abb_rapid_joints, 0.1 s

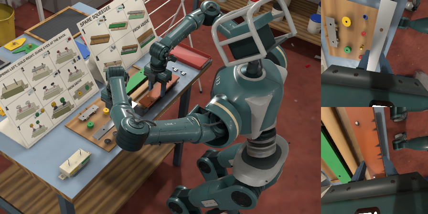R joints 107 10 -103 96 -73 79 -6, 398 31 58, -1 0 -100, -100 2 1, 49. L joints 128 60 -123 112 -73 84 136, 413 287 96, 1 1 -100, -100 1 -1, 29. Torso joints 305. Base. Camera -297 1146 1227, 37 -62 -69, -83 -56 5
T_ROB_R: MoveAbsJ [107.3,9.5,-102.5,96.3,-73.4,78.9,-5.9], vmax, fine, tool0;
T_ROB_R: g_MoveTo 49.2;
T_ROB_L: MoveAbsJ [128.5,60.0,-123.0,112.5,-73.3,84.3,135.5], vmax, fine, tool0;
T_ROB_L: g_MoveTo 29.2;
Set_torso [304.9];
Set_base [0.0,0.0,0.0];

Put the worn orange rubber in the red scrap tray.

T_ROB_R: MoveAbsJ [109.2,11.3,-100.4,96.7,-71.4,81.7,-9.6], vmax, fine, tool0;
T_ROB_R: g_MoveTo 39.3;
T_ROB_L: MoveAbsJ [128.6,59.9,-122.9,112.5,-73.3,84.3,135.6], vmax, fine, tool0;
T_ROB_L: g_MoveTo 0.0;
